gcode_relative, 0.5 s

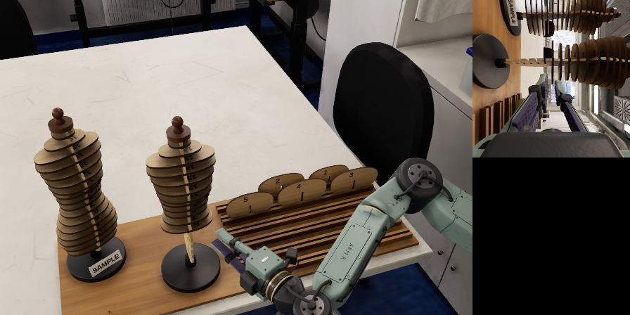R 188 684 174, 57 82 -2, 1 1 100, 12. Base. Camera -487 493 950, 76 18 -62, 23 -97 0

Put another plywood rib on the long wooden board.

G91 G1 X2.4 Y9.2 Z1.3 A0.5 B-0.6 C0.0 S12.0
